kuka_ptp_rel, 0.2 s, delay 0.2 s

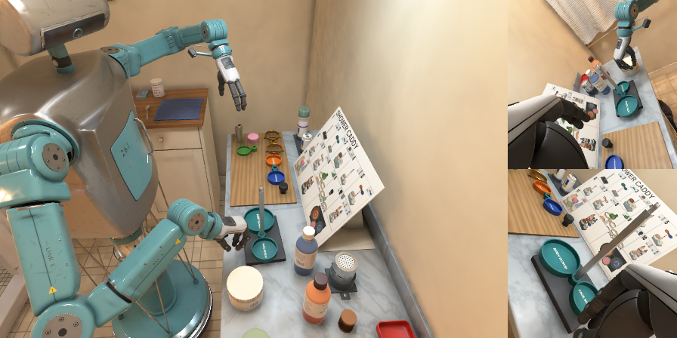R joints 17 48 -31 127 35 -70 23, 399 -204 102, 0 0 -100, 90 45 0, 6, tips 16 31 124, 21 51 126, 4 53 125. L joints 83 68 -63 121 100 -70 -8, 403 219 321, 0 0 -100, -50 87 0, 96, tips 15 17 120, 21 -111 121, 4 -111 122. Torso joints 398. Base. Camera 448 -691 787, 2 76 -65, 100 -5 -3

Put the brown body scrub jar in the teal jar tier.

R: PTP_REL {A1 1.14, A2 0.69, A3 0.78, A4 1.01, A5 1.70, A6 -1.46, A7 0.24}
R: GRIP(0.0)
R: SET_thumb({thumb_x -0.4, thumb_y 3.0, thumb_z 0.0})
